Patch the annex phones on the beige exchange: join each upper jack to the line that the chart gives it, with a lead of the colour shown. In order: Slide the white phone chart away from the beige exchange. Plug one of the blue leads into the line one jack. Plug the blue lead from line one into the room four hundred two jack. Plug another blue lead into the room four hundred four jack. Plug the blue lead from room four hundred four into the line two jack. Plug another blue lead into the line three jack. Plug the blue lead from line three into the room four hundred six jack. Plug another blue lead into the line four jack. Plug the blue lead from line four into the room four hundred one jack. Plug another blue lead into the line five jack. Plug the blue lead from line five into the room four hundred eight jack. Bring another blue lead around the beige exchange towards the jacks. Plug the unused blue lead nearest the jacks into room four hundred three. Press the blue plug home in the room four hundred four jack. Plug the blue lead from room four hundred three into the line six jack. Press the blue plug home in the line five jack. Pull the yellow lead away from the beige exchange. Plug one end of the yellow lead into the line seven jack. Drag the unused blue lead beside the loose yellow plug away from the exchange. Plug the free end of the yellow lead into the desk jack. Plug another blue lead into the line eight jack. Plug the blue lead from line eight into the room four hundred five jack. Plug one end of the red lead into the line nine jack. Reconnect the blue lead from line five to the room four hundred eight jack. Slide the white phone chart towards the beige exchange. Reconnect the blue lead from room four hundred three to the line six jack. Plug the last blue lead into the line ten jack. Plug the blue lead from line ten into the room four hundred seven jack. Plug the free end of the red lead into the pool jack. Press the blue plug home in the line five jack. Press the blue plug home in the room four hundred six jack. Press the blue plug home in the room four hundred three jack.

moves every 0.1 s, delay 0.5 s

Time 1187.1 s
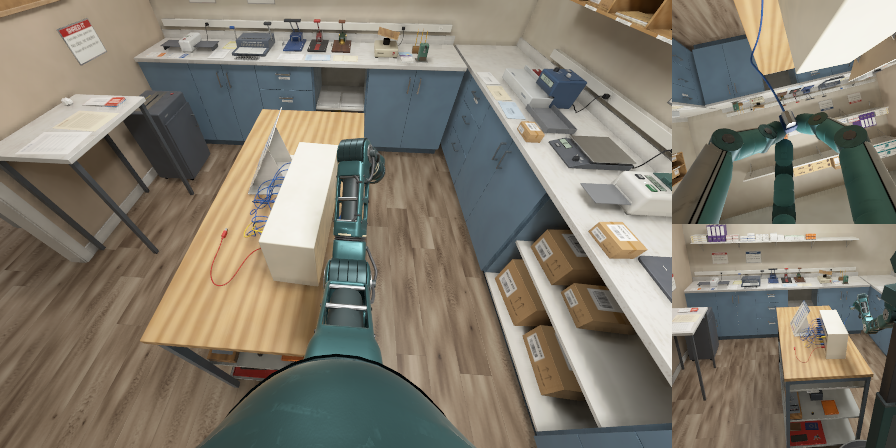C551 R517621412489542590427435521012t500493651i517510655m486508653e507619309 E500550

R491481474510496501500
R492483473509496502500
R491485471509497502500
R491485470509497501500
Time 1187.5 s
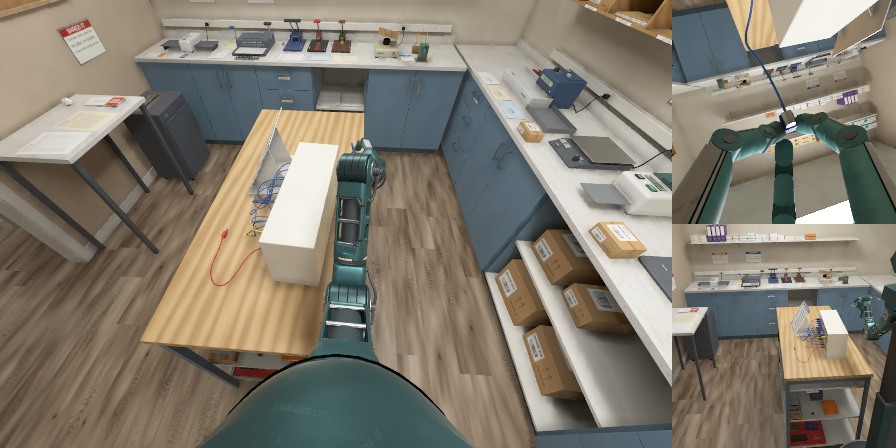C551 R514611402484526595427432506012t500493651i517510655m486508653e507628301 E500550

R490487470508496501500
R490488472507496501500
R493492478506497501500
R495495485504498501500
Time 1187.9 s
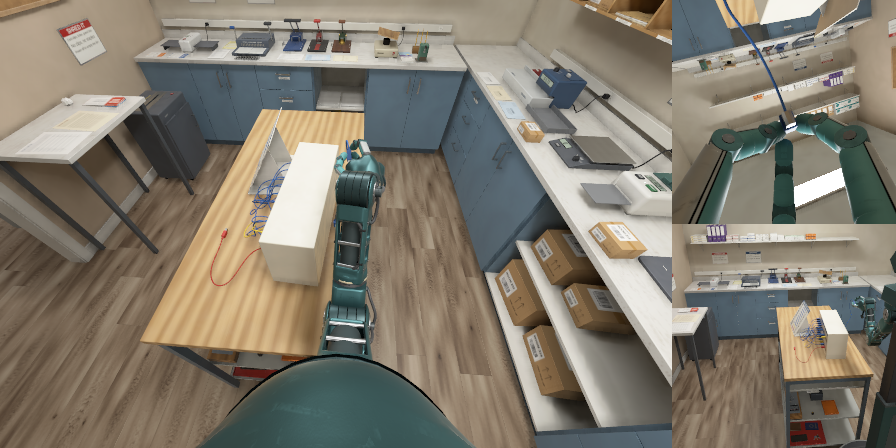C551 R511603391478513597428431494012t500493651i517510655m486508653e507634294 E500550

R498498493
hold
hold
hold
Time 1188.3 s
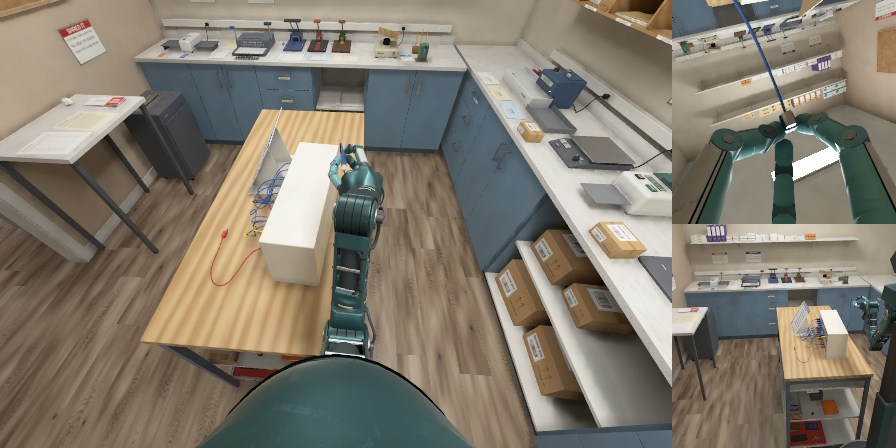C551 R507597378474502597430431483012t500493651i517510655m486508653e506640287 E500550

hold
hold
hold
hold
